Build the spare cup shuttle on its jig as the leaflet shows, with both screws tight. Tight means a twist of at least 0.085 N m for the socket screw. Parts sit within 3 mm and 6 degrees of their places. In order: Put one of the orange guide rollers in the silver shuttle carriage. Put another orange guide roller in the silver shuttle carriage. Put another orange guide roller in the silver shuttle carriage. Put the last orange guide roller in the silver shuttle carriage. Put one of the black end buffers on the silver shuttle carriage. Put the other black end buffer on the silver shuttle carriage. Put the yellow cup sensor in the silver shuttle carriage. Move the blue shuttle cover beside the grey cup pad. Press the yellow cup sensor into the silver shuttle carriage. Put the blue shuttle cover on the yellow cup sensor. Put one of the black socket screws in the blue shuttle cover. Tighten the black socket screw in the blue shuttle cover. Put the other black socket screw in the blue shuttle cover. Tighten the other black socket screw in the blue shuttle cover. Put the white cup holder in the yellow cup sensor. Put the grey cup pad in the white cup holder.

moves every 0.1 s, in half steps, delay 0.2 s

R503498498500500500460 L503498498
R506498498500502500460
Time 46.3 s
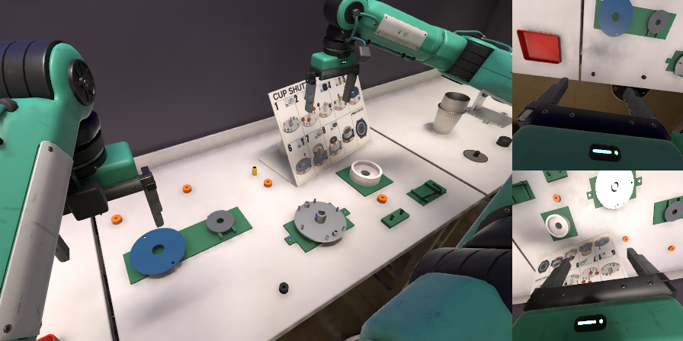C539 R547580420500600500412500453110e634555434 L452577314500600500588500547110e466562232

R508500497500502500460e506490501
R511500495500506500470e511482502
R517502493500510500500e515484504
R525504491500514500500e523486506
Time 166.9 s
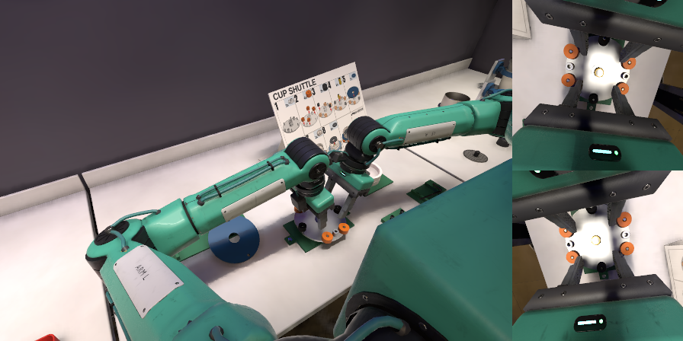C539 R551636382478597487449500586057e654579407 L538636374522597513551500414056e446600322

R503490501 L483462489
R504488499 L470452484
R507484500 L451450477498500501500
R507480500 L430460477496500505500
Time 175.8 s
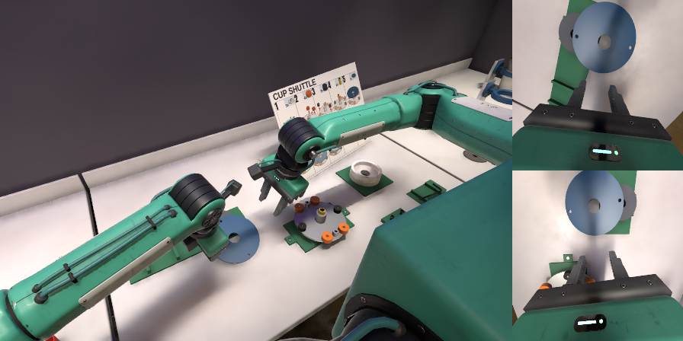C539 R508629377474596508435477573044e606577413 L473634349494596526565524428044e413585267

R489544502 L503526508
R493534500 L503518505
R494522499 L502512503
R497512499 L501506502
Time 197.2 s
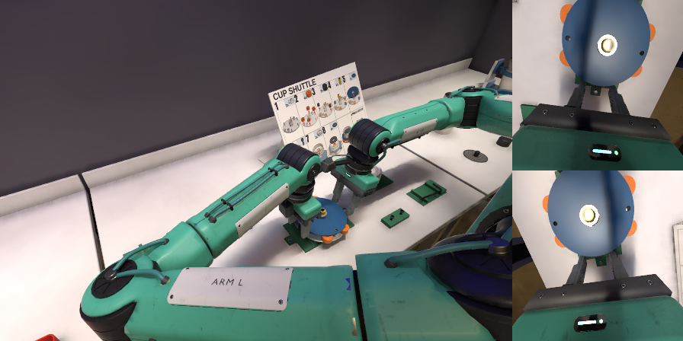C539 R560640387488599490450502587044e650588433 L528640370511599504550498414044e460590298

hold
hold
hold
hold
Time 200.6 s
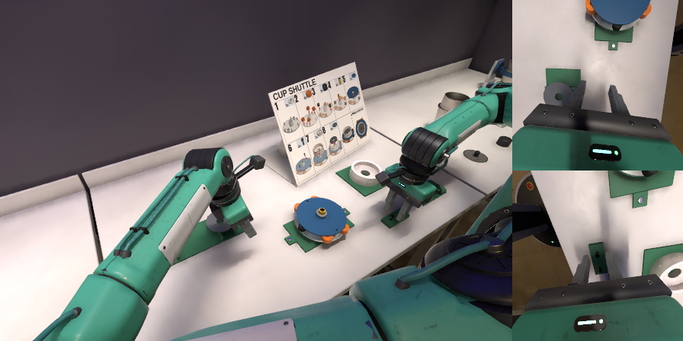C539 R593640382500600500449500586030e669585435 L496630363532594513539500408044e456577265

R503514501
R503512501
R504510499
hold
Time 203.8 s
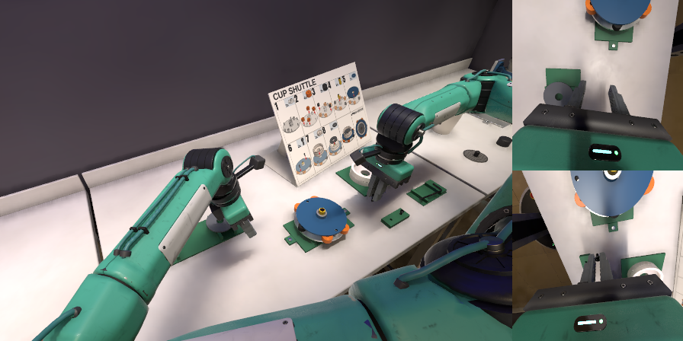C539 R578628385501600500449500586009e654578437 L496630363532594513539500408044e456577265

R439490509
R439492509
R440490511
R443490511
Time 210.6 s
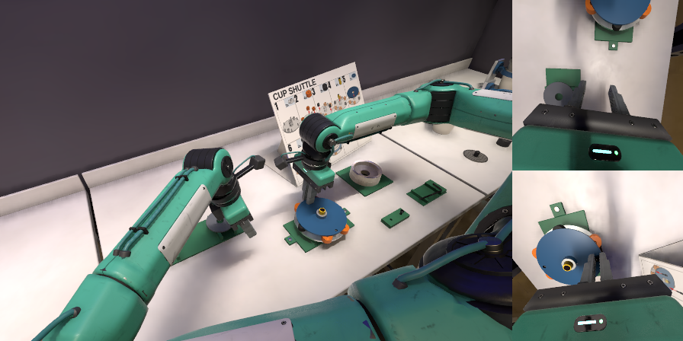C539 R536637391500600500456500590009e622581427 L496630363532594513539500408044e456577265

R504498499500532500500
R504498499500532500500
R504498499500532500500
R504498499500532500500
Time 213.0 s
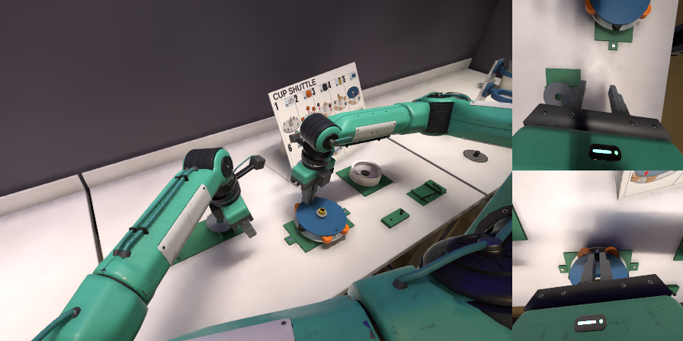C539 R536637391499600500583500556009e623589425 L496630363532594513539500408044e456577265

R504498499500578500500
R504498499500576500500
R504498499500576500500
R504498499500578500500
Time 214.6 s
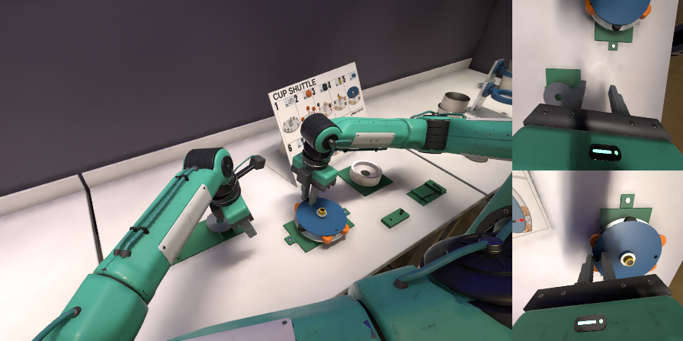C539 R537637391500600500564500423016e623601420 L496630363532594513539500408044e456577265

R501498502500464500500
R502498499500416500500
R503498498500386500500
R503498498500380500500
R503498498500378500500
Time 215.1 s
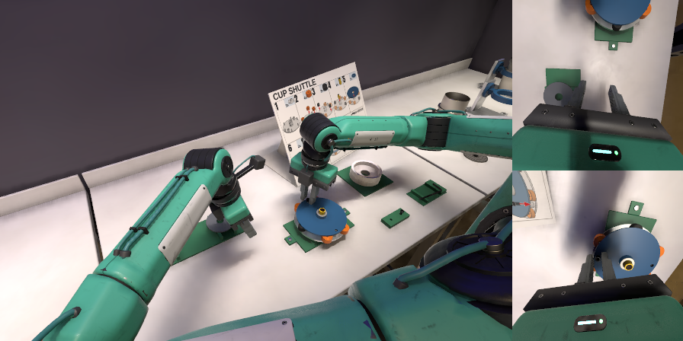C539 R536637391500600500577500437016e623598421 L496630363532594513539500408044e456577265

R502498499498378501500
R502498499498378501500
R503498501500378500500
R503496498500378500500
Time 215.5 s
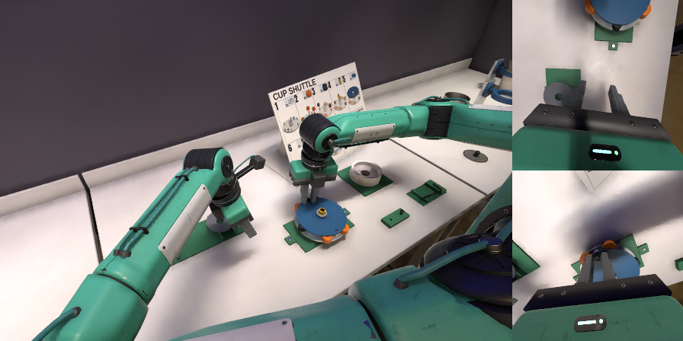C539 R536637391500600499595500531016e623590424 L496630363532594513539500408044e456577265

R503496498500378500500
R502498499498378501500
R503498501498378501500
R503498501500378500500
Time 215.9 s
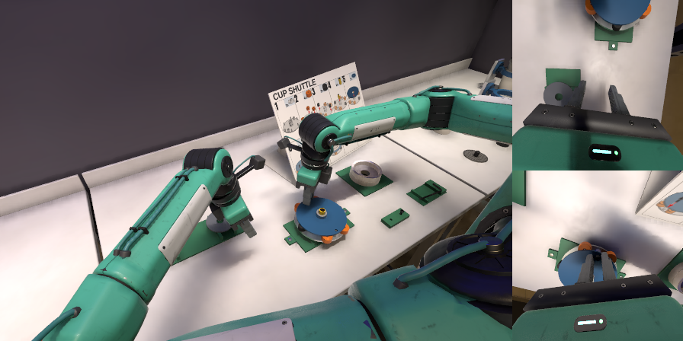C539 R537637391501600500535500594016e622584426 L496630363532594513539500408044e456576265

R504498499501380502500
R502498499500414500500
R503498501500462500500
hold
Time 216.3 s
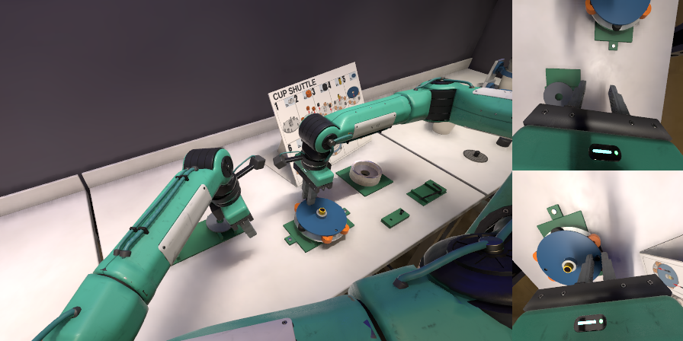C539 R537637391501600500449500586016e622579428 L496630363532594513539500408044e456576265

hold
R503498498500500500500
hold
hold
hold
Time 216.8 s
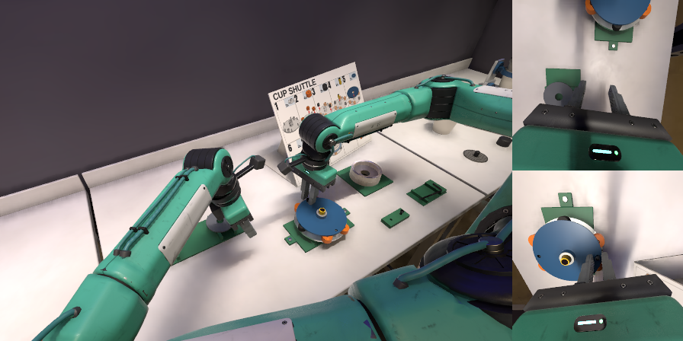C539 R537637391501600500436500576016e622578428 L496630363532594513539500408044e456576265

R503498501500500500496
hold
R502498499500500500497
hold
R502498499500500500497
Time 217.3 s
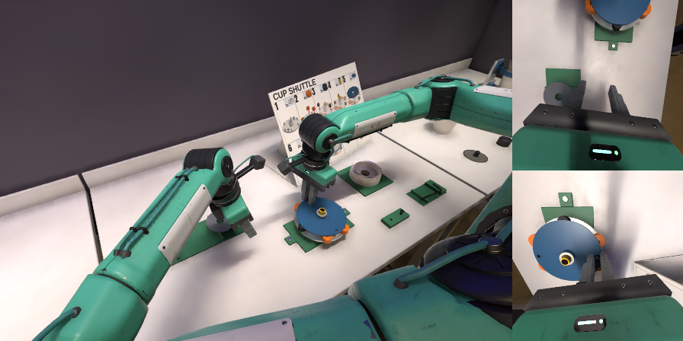C539 R537637391501600500435500576012e622578428 L496630363532594513539500408044e456576265

hold
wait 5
R502498499501510502500
R503498498501540502500
R503498498498568501500
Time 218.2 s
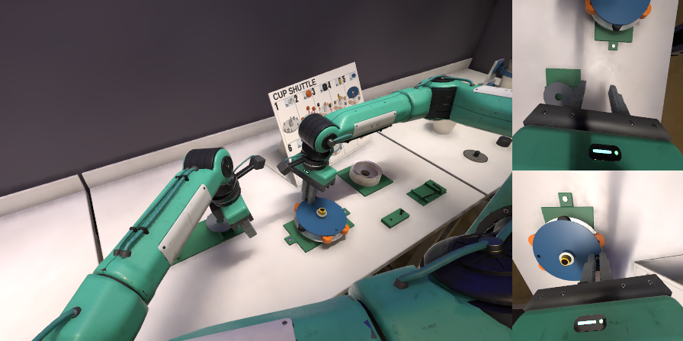C539 R537637391501600500436500577009e622578428 L496630363532594513539500408044e456576265

R503498498498580501500
R504498499500580500500
R503498501500580500500
R503498501500582500500
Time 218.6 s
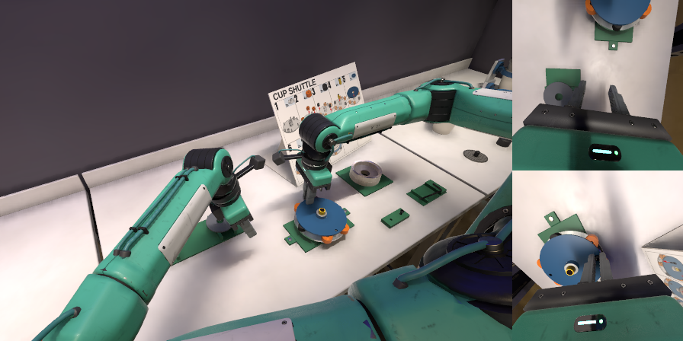C539 R537637391501600500479500598009e622580427 L496630363532594513539500408044e456577265

R503498501500582500500
R503498501500580500500
R502498499500580500500
R502498499501580502500
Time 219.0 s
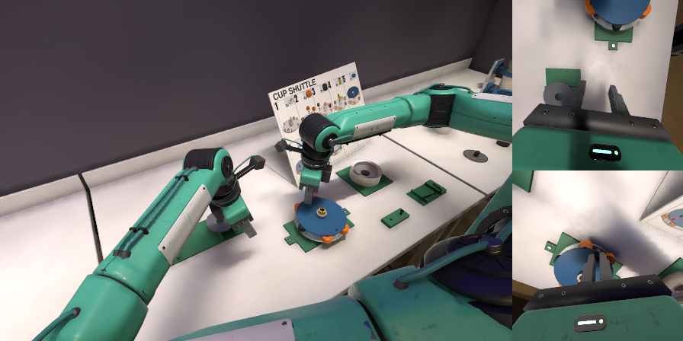C539 R537637391501600499538501593009e623583427 L496630363532594513539500408044e456576265

R502498499501582502500
R503498501500582500500
R503498501500580500500
R503498501500580500500
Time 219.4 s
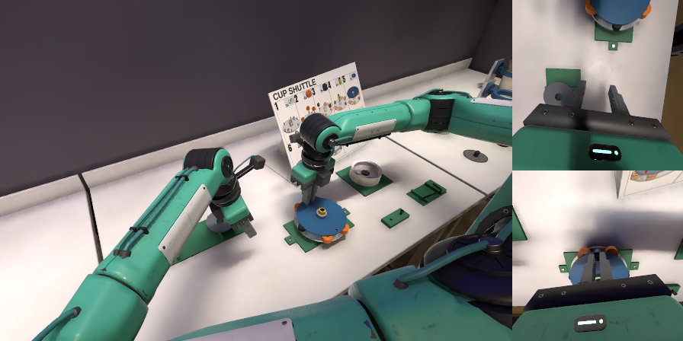C539 R536637391500600499583501555009e623587426 L496630363532594513539500408044e456577265

R502498499500580500500
R502498499500582500500
R502498499500582500500
R502498499500582500500
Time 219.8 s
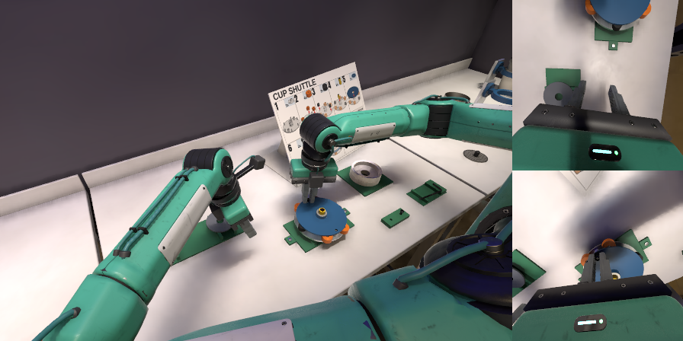C539 R536637391499600499600501499009e623591424 L496630363532594513539500408044e456577265

R502498499500580500500
R503498501500580500500
R503498501500572500500
R504498499500542500500
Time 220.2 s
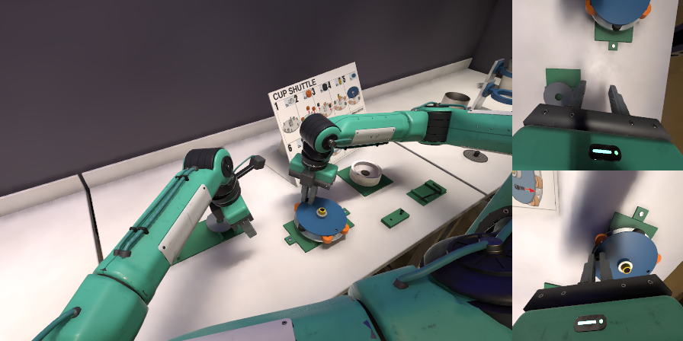C539 R536637391499600500582500443009e623595423 L496630363532594513539500408044e456577265

hold
hold
R503498498500500500507
hold
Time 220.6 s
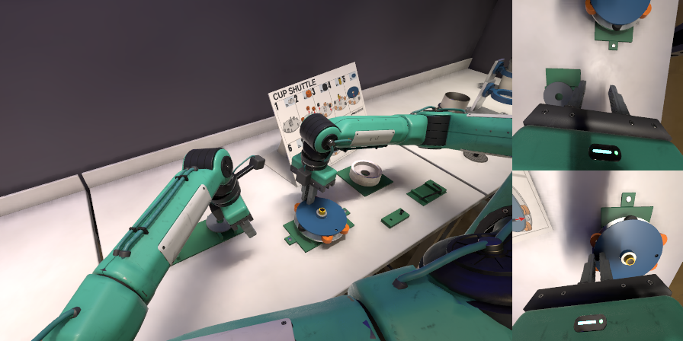C539 R536637391499600500564500423009e623598421 L496630363532594513539500408044e456577265

hold
R503498501
hold
hold
hold
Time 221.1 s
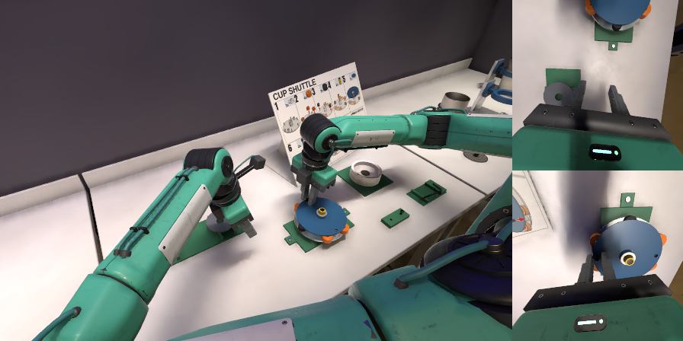C539 R536637391499600500564500423016e623598421 L496630363532594513539500408044e456577265

R502498499500486500500
R502498499500440500500
R503498498500398500500
R504498499500382500500
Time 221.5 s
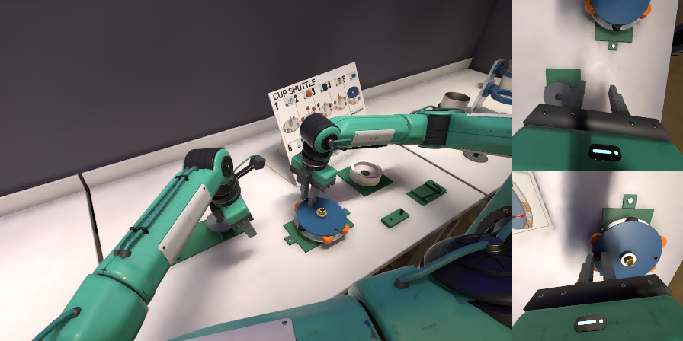C539 R536637391499600500571500429016e623597422 L496630363532594513539500408044e456577265

R504498499500378500500
R502498499500378500500
R502498499498378501500
R502498499498378501500
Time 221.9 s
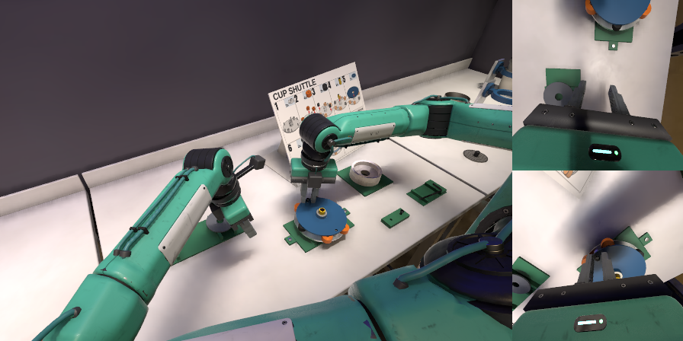C539 R536637391500600500600500508016e623591424 L496630363532594513539500408044e456577265

R504498499500378500500
R504496499500378500500
R502498499500378500500
R502498499498378501500
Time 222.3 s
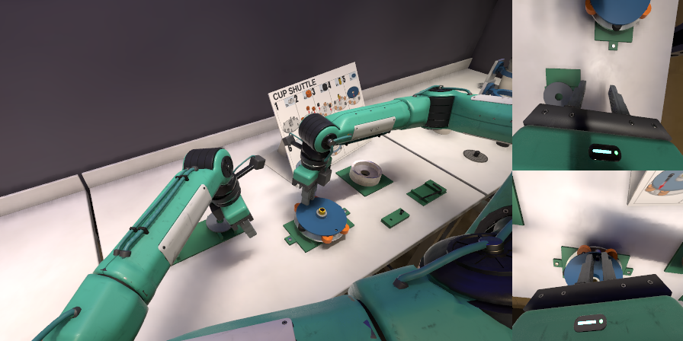C539 R536637391501600500556500583016e622584426 L496630363532594513539500408044e456577265

R503498501500378500500
R503496501500378500500
R503498498500392500500
R503498498498438501500
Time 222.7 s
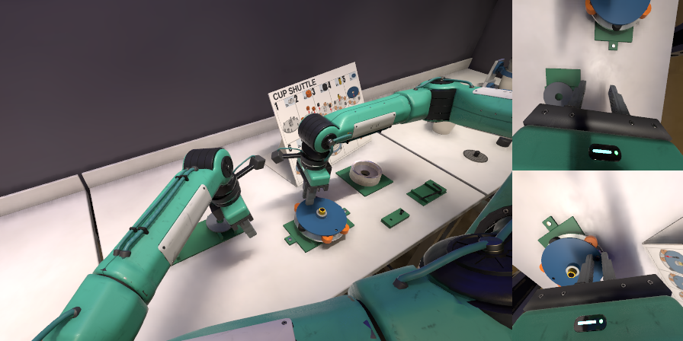C539 R536637391501600500470500595016e622579427 L496630363532594513539500408044e456577265

R503498501498480501500
R503498501
hold
hold
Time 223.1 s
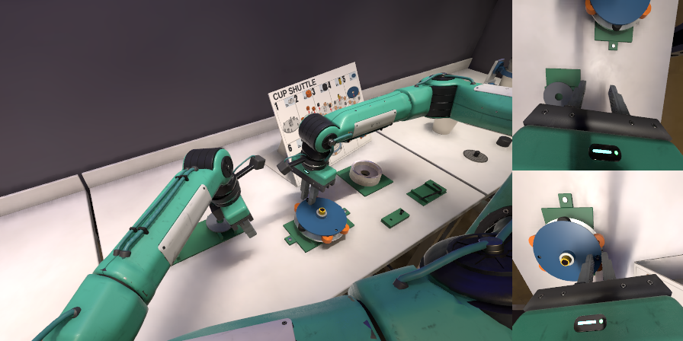C539 R536637391501600500436500577016e622577428 L496630363532594513539500408044e456577265

R503498498500500500496
hold
R502500499500500500497
hold
R502500499500500500497
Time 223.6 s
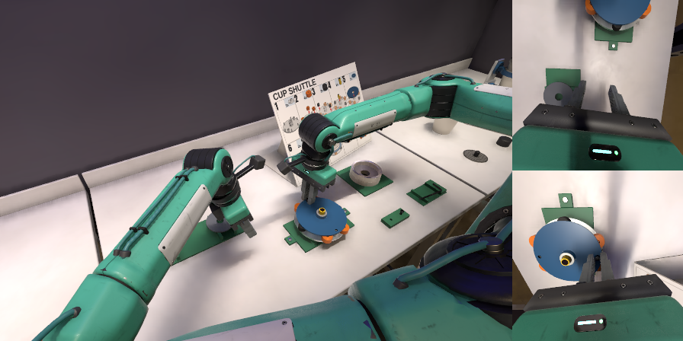C539 R536637391501600500436501577012e622577428 L496630363532594513539500408044e456576265

hold
hold
R504498499
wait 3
R502498499501510502500
R502498499501540502500
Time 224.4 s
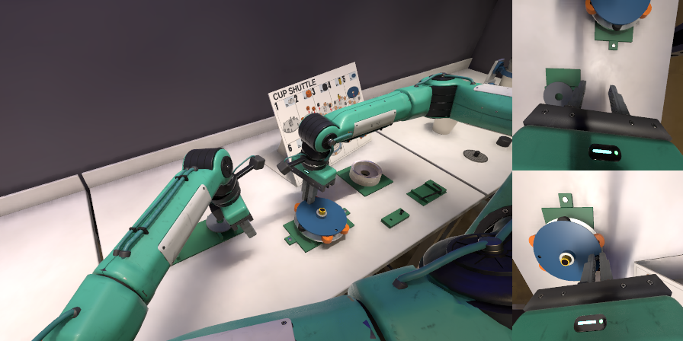C539 R536637391501600500436501577009e622577428 L496630363532594513539500408044e456577265

R503498498500568500500
R503498498500580500500
R502498499500582500500
R502498499500580500500
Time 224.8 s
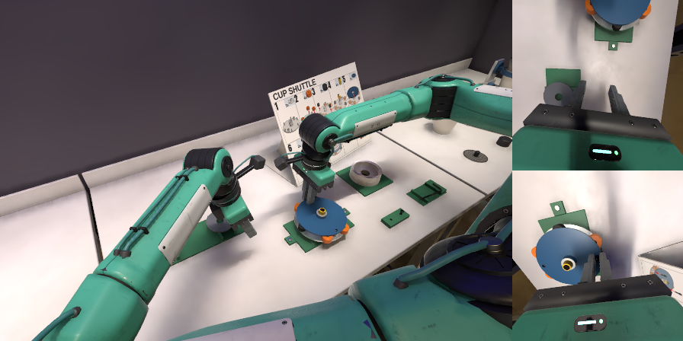C539 R537637391501600500458500591009e622578428 L496630363532594513539500408044e456577265

R502498499500580500500
R502498499500580500500
R502498499500582500500
R502498499501582502500
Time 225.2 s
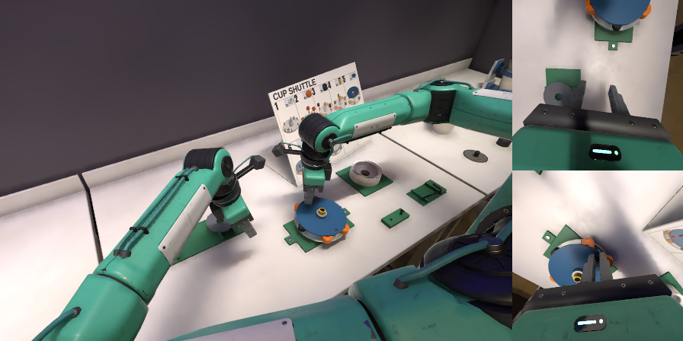C539 R536637391501600500517500599009e622581427 L496630363532594513539500408044e456576265

R502498499501580502500
R502498499500580500500
R502498499500582500500
R502498499500582500500
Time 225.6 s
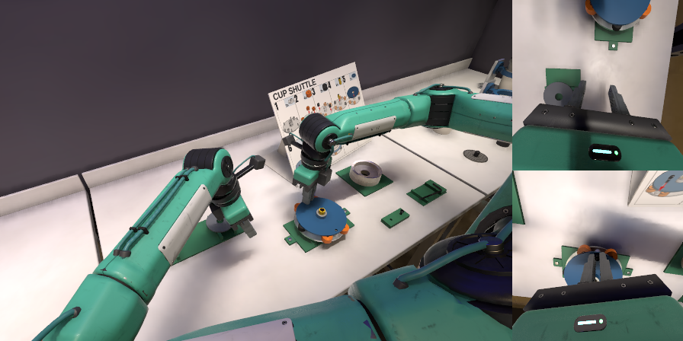C539 R536637391500600500569500572009e623584426 L496630363532594513539500408044e456576265

R502498499500580500500
R502498499500580500500
R503498501500582500500
R503498501500580500500
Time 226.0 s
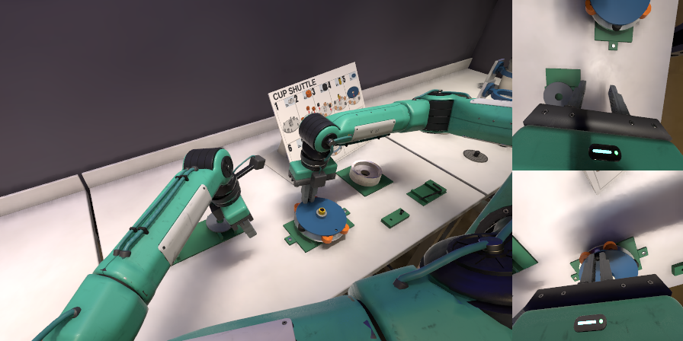C539 R536637391500600499596500527009e623588425 L496630363532594513539500408044e456576265

R503498501501580502500
R503498501501582502500
R503498501500582500500
R502498499500570500500
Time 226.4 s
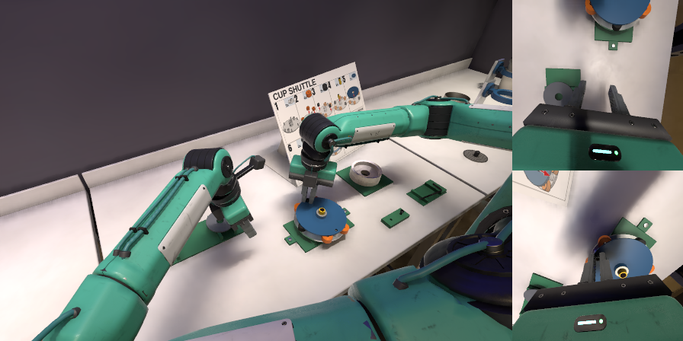C539 R536637391499600500592501462009e623592424 L496630363532594513539500408044e456577265

R502498499500540500500
R503498501500514500500
hold
hold
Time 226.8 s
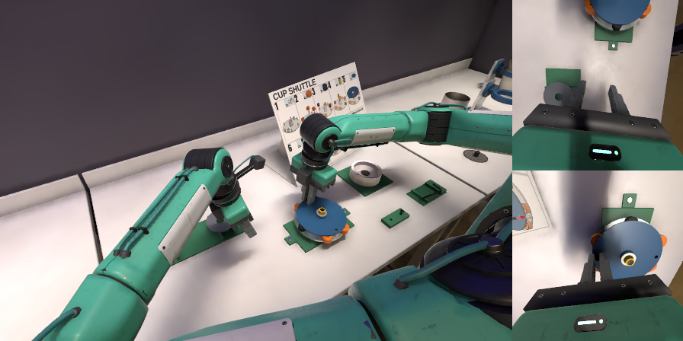C539 R536637391499600500565501424009e623595423 L496630363532594513539500408044e456577265

R502498499500500500507
hold
hold
hold
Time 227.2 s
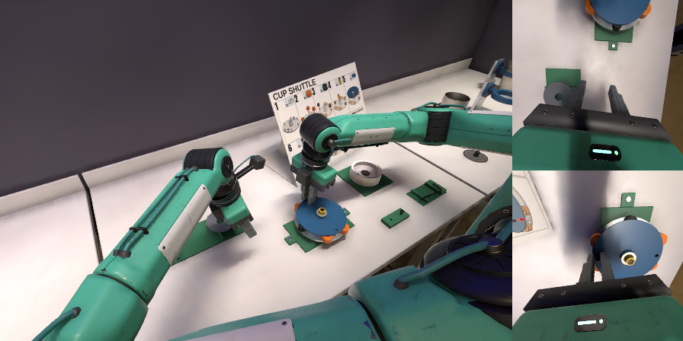C539 R536637391499600500564500423013e623595423 L496630363532594513539500408044e456577265

hold
R504498499500484500500
R504498499500440500500
R503498498500400500500
R502498499500382500500
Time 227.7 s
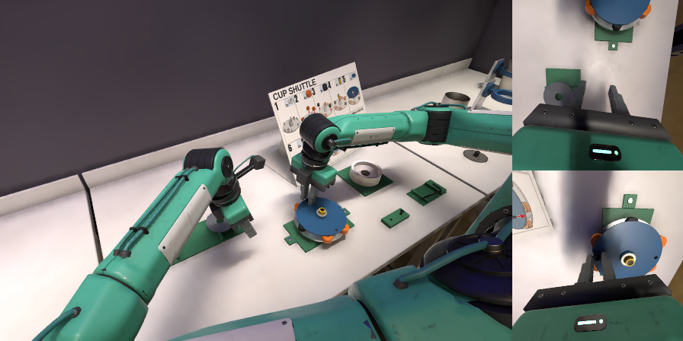C539 R536637391499600500571500429016e623595423 L496630363532594513539500408044e456577265

R503498501500378500500
R504498499500378500500
R503498498500378500500
R502498499498378501500
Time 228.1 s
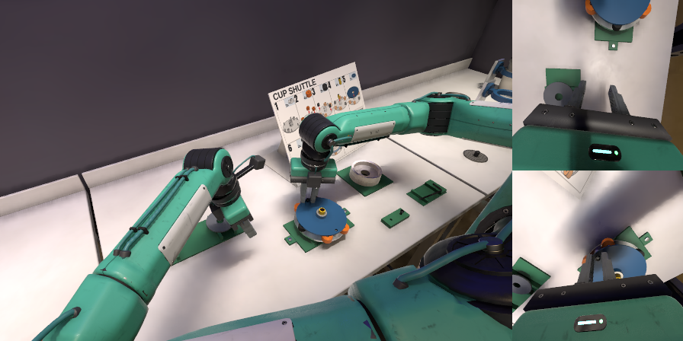C539 R536637391500600500600500507016e623589425 L496630363532594513539500408044e456577265

R502498499498376501500
R503498501500378500500
R504496499500378500500
R504498499500378500500
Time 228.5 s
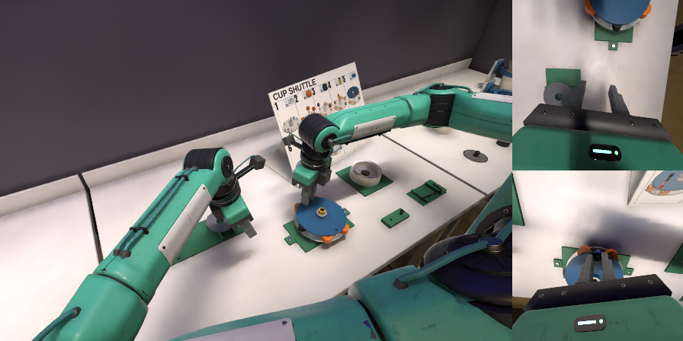C539 R536637391500600499556500583016e622583427 L496630363532594513539500408044e456577265

R502498499500378500500
R502498499500378500500
R502498499498394501500
R504498499498438501500
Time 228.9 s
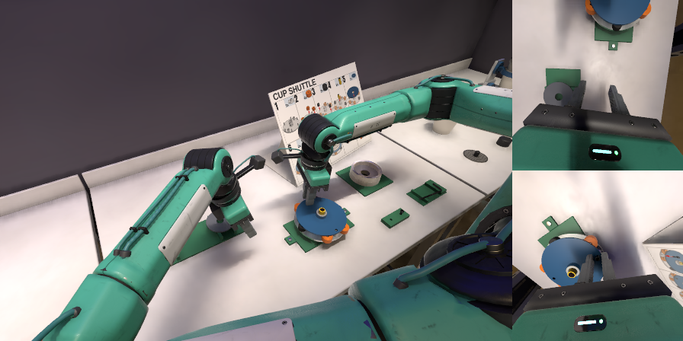C539 R536637391501600500470500596016e621578427 L496630363532594513539500408044e456576265

R504498499500478500500
hold
hold
hold
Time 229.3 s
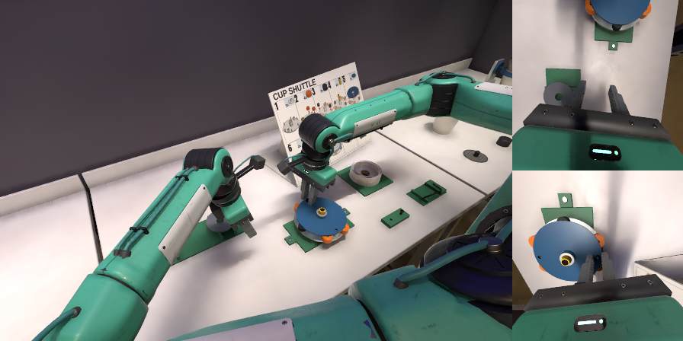C539 R537637391501600500436500577016e621575428 L496630363532594513539500408044e456576265

R502498499500500500496
hold
R503498501500500500496
R503498501501500502497
R502498499501502502497
